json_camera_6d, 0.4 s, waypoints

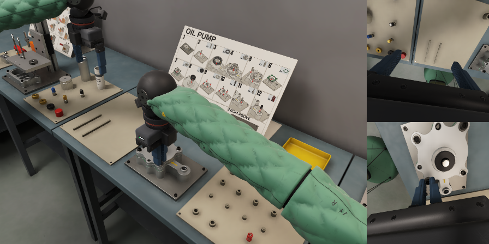R -61 96 741, -2 79 61, 65 -45 61, 9. L -293 -184 891, -3 79 61, 77 41 -49, 110. Base. Camera 1388, 3 -79 -61
{"right": {"position": [-0.061, 0.096, 0.741], "rotation": [-0.764, -0.407, 0.501, 0.645, -0.455, 0.614], "gripper": 0.009}, "left": {"position": [-0.293, -0.184, 0.891], "rotation": [0.639, -0.450, 0.623, 0.768, 0.409, -0.492], "gripper": 0.110}, "base": [0.000, 0.000, 0.000]}

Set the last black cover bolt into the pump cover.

{"right": {"position": [-0.062, 0.099, 0.745], "rotation": [-0.764, -0.407, 0.501, 0.645, -0.455, 0.613], "gripper": 0.007}, "left": {"position": [-0.293, -0.184, 0.891], "rotation": [0.639, -0.450, 0.623, 0.768, 0.409, -0.493], "gripper": 0.110}, "base": [0.000, 0.000, 0.000]}
